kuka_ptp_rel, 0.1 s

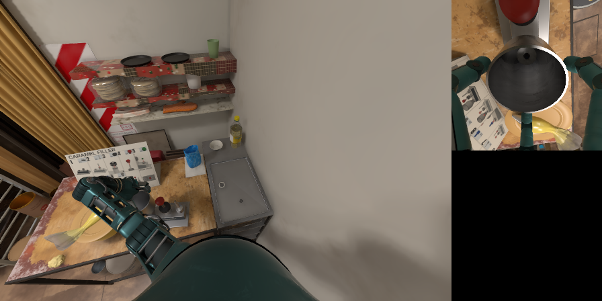R joints -60 42 64 -41 -102 -101, 402 411 1054, 0 0 -100, -86 50 1, 106, tips 0 -61 153, 54 31 153, -52 30 153. Torso joints 840. Base. Head 0 48. Camera 109 0 1733, 67 0 -74, 0 -100 0

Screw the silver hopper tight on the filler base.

PTP_REL {A1 0.17, A2 1.55, A3 -3.17, A4 0.64, A5 -2.28, A6 5.76}
GRIP(89.9)
